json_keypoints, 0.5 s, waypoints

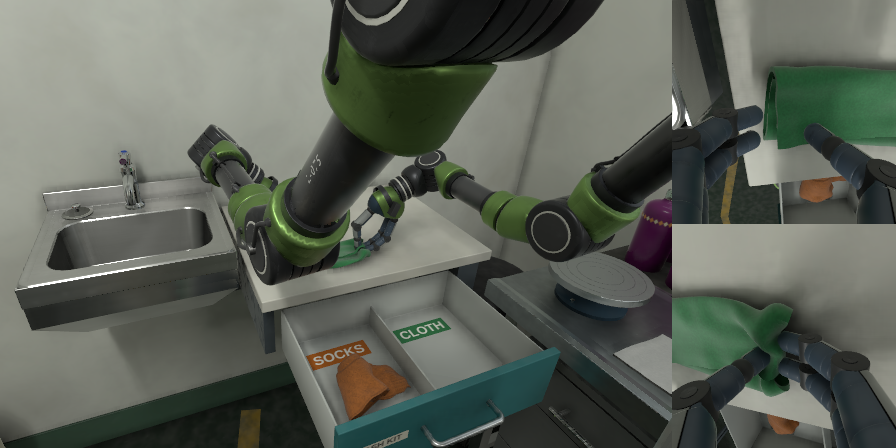R 618 -30 842, 4 39 -92, -9 -91 -39, 5, tips 0 -19 146, 12 3 148, -12 1 146. L 641 202 881, -2 -11 -99, -13 -99 11, 34, tips 0 25 145, 12 -25 146, -12 -26 146. Base. Camera -132 389 1337, 81 -37 -46, -39 -92 4
{"right": {"points": [613.6, -77.5, 952.3, 619.1, -19.0, 846.9, 616.7, -41.6, 837.2], "thumb": [0.0, -19.5, 145.7], "index": [11.5, 3.2, 147.5], "middle": [-11.5, 1.5, 145.6]}, "left": {"points": [643.5, 214.4, 1000.0, 637.8, 175.2, 883.5, 644.6, 228.4, 877.8], "thumb": [0.0, 25.2, 145.1], "index": [11.5, -25.2, 146.2], "middle": [-11.5, -26.4, 146.3]}, "base": [0.0, 0.0, 0.000]}

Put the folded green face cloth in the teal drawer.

{"right": {"points": [613.7, -77.5, 952.1, 619.0, -21.0, 845.8, 617.1, -39.6, 837.8], "thumb": [0.0, -7.7, 141.6], "index": [11.5, -7.1, 142.9], "middle": [-11.5, -3.6, 143.1]}, "left": {"points": [644.1, 224.7, 970.2, 638.0, 180.4, 855.9, 645.0, 230.2, 847.6], "thumb": [0.0, 24.7, 145.7], "index": [11.5, -23.6, 147.0], "middle": [-11.5, -23.6, 145.8]}}
